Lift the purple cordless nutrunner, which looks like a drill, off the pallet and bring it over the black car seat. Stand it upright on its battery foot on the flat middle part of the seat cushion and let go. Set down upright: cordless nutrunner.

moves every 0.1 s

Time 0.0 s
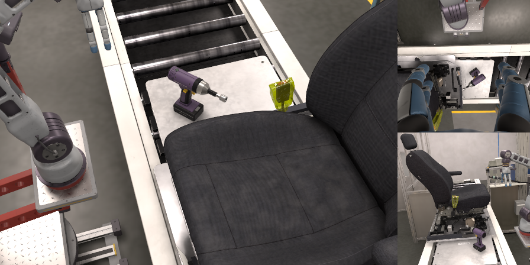C554 R429704486500600500470500595126t518426647i518574647m482574647r482426647e357688446

hold
R503505504500501500500t500504500i500496500m500496500r500504500
R507512509500502500500t500507500i500493500m500493500r500507500
R512520516500504500500t500510500i500490500m500490500r500510500
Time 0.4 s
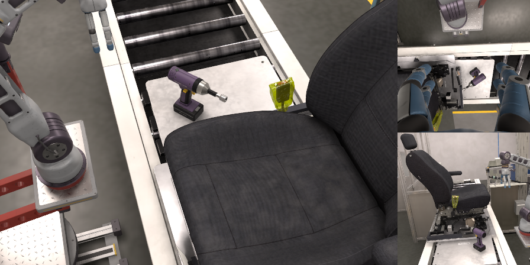C554 R431708488500600500472500596120t518432647i518568647m482568647r482432647e358688446

R516526522500506500500t500504501i500493502m500493502r500507502
R519532527500509500500t500515503i500477504m500477504r500523504
R521536530500511500500t500498499i500500499m500500499r500500499
R523537530501512500500t500499499i500503498m500503498r500497498
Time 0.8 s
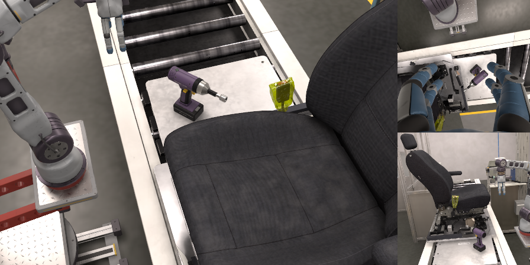C554 R439722500499600499486501599101t518439648i518556649m482556649r482444649e364687448

R525537530501513499500t500503499i500496499m500496499r500504499
R525537528501515499500t500521501i500472500m500472500r500528500
R527539527501515500500t500499499i500504499m500504499r500496499
R529539526501515500500
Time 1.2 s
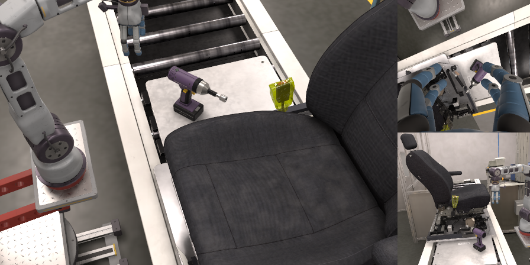C554 R451739512499600500508500600088t518445648i518550649m482550649r482450649e374686455

R530539526500516499500
R531538525500516499500t500495499
R533538524501515499500
R533538522501515499500
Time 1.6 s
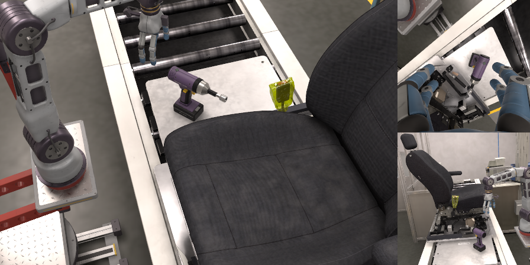C554 R465755523500600500531500595109t518437646i518562647m482562647r482438647e388686465

R533538521500514500500
R534538520500513500500
R534539518501512499500
R533540514501511499500
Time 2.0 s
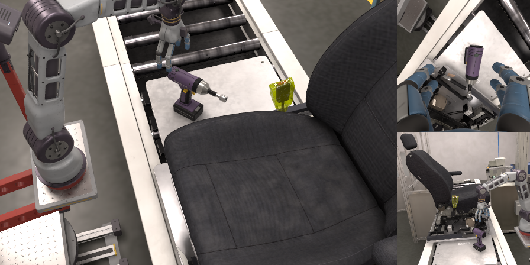C554 R479772531500600500548500588110t518437646i518563647m482563647r482437647e402690476

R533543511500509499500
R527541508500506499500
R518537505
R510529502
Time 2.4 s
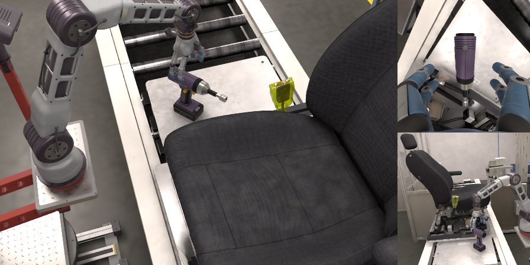C554 R489789534500600499555501584110t518437646i518563647m482563647r482437647e415695483

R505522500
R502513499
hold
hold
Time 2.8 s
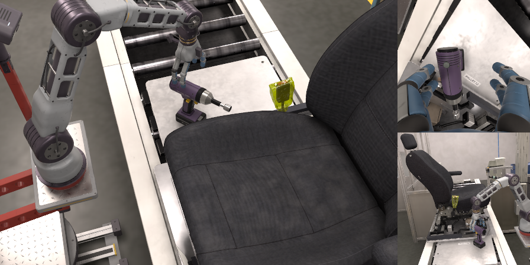C554 R490794534500600500555500584110t518437646i518563647m482563647r482437647e417697484

hold
hold
R501500491
R501501481t500504501i500499500m500499500r500501500
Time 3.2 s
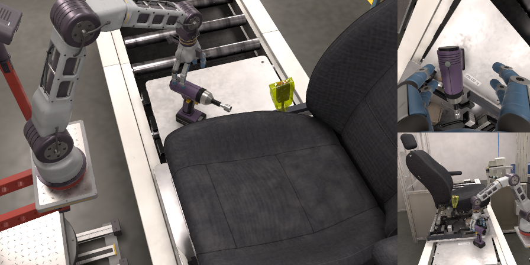C554 R491794531500600500555500584110t518437646i518563647m482563647r482437647e417696484

R502504474501500500500t500505500i500496500m500496500r500504500
R501509474502501499500t500506500i500494500m500494500r500506500
R501514481504501497500t500503500i500496500m500496500r500504500
R500518490506500495500t500503500i500495500m500495500r500505500
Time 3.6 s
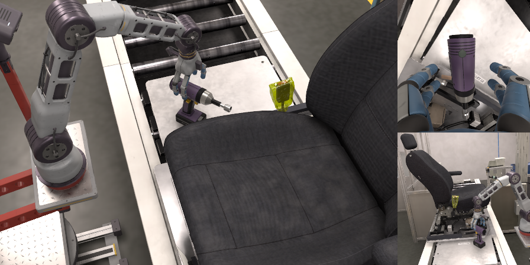C554 R491799522503600504555494583099t518443647i518558647m482558647r482442647e415694479

R499518496507500495500t500506500i500493500m500493500r500507500
R499515498506500496500t500509500i500490500m500490500r500510500
R500512500504500498500t500508500i500489500m500489500r500511500
R500509501503500499500t500507500i500489500m500489500r500511500
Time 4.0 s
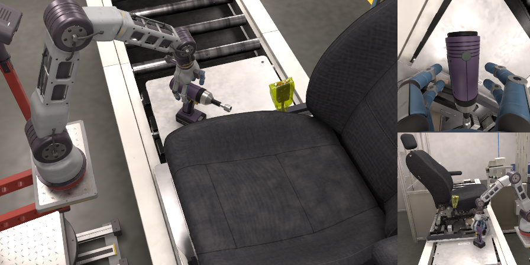C554 R491805522508599512555485582078t518452647i518546647m482546647r482454647e414694477

R500505500t500505500i500489500m500489500r500511500
R500502500500500499500t500505500i500489500m500489500r500511500
R500501500t500506500i500488500m500488500r500512500
Rt500508500i500490500m500490500r500510500
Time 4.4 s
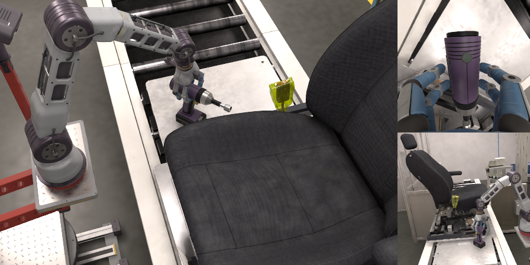C554 R491806522509599513554484582059t518459647i518535647m482535647r482467647e414694477

Rt500509500i500501500m500501500r500505500
R500501499t500510500i500502500r500500499
Rt500502500i500493499m500493499r500506499
Rt500509498i500477495m500477495r500520495
Rt500520493i500461487m500461487r500535487
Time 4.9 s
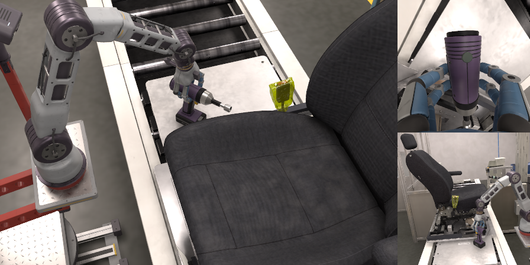C554 R491806522509599513554484582050t518468647i518534647m482534647r482469646e414694477

Rt500529489i500454480m500454480r500544480
R500499500m500455481
R499495499t500527490r500544480
R499490499
R501479499
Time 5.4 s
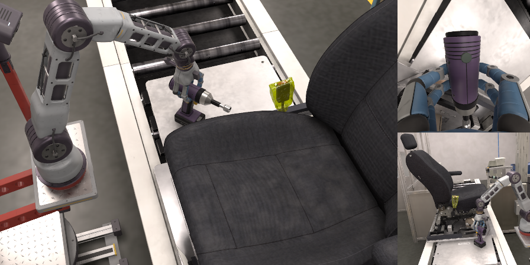C554 R491804521509599513554485582048t518468646i518532647m482533647r482469646e414693476

R503468498
R502454494500502500500
R502448492500505500500
R503444490500509500500
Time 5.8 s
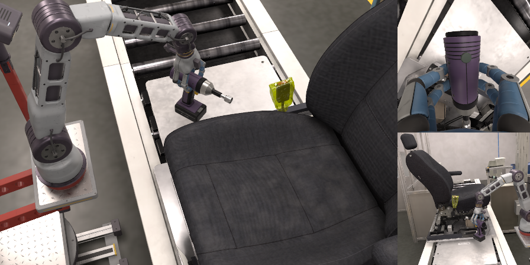C554 R492787519509599512559485580048t518468646i518532647m482533647r482469646e408691473

R505445489500512500500
R506445486500515499500
R507446484500516499500
R506447482500517500500
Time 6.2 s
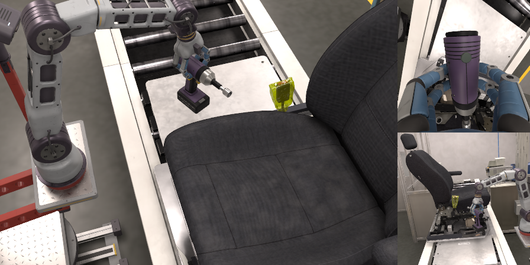C554 R495764513512599510575484564048t518468646i518532647m482533647r482469646e402689469

R506448480500518500500
R507450478500519500500
R508451477500518500500
R508451477500518500500
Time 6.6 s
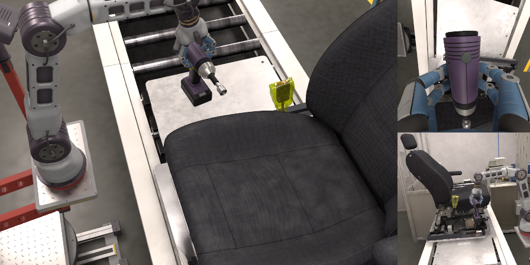C554 R498744503514599507590484542048t518468646i518532647m482533647r482469646e400688466

R509451476499518500500
R510452474499517500500
R510453474500515500500
R509456476500513499500
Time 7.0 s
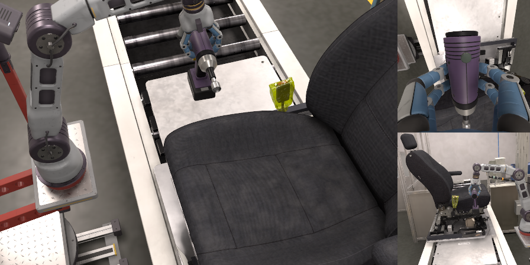C554 R502725492515599504597485519048t518468646i518532647m482533647r482469646e404689465

R507461479499510499500
R505470484499507500500
R504478488500504500500
R502487494
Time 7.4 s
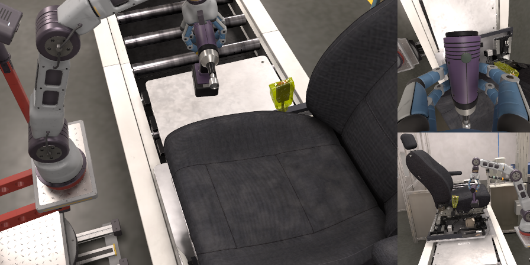C554 R505715485516599502598484510048t518468646i518532647m482533647r482469646e410691465

hold
R499496500
hold
hold
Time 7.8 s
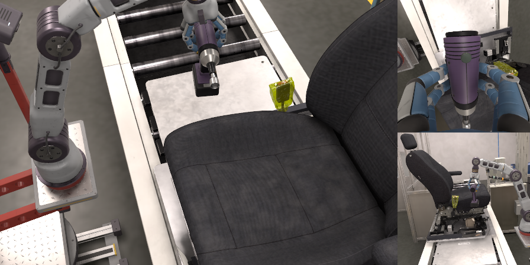C554 R505714485516599502598484510048t518468646i518532647m482533647r482469646e410691465

R499492501e501496501
R498485501e501489501
R498477500e501484501
R498471500e504483501
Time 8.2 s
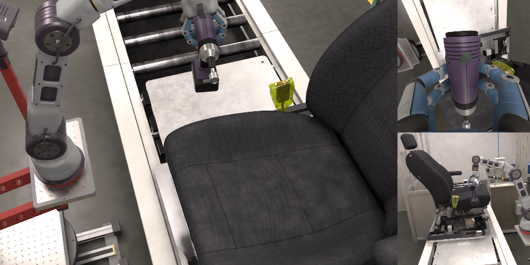C554 R504708486516599502598484510048t518468646i518532647m482533647r482469646e410687465

R499472500e504483501
R499474500e503483501
R499477500e502482500
R499477500e502482500
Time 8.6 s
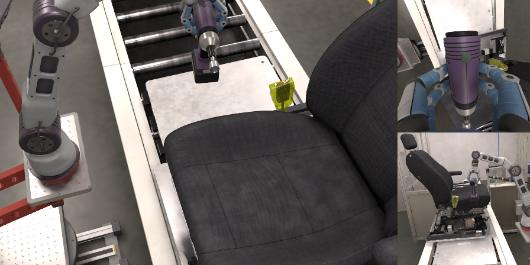C554 R504699486515599502598484510048t518468646i518532647m482533647r482469646e411679465

R499476500e503483501
R500476500e504484501
R500479500e502483500
R501486500e501486500
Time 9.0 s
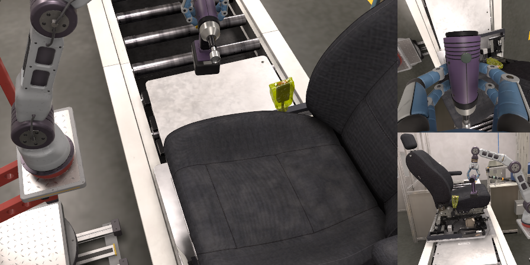C554 R504691486516599502598484510048t518468646i518532647m482533647r482469646e412672465

hold
hold
hold
hold
